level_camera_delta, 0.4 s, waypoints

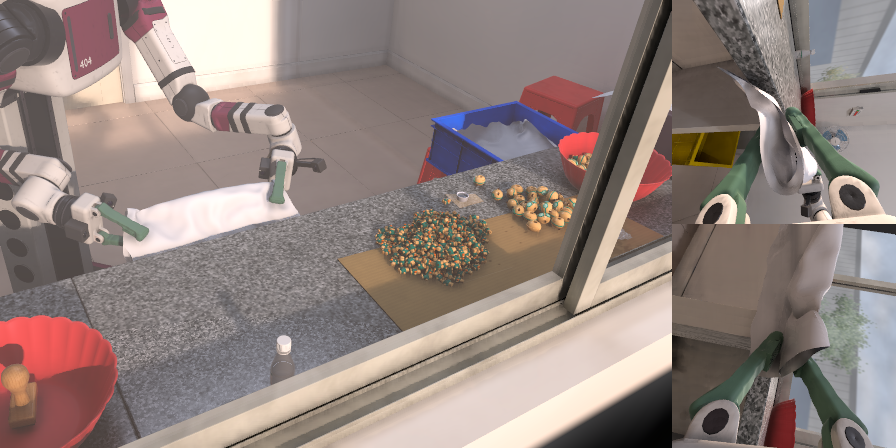R -303 672 918, 95 13 -27, 9 -98 -15, 5. L -69 672 1065, -1 15 -99, 9 -98 -15, 7. Camera 1433, 4 56 83, 100 -8 0

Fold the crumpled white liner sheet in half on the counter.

R503490494500500501502 L504490494500500500501
